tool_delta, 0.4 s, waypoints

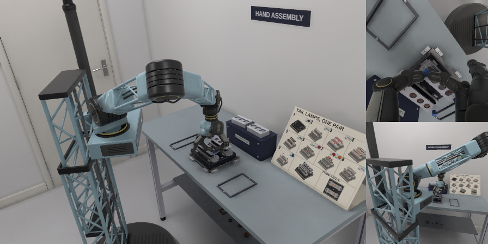R 66 835 1289, 0 100 0, -97 0 25, 6, tips 0 -17 158, 30 103 172, 0 12 160, -30 103 172. Base. Camera 936, -5 46 89, 99 10 0

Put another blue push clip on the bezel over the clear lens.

R501500502500500500504t500497500i500499500m500502500r500500500 B500500500
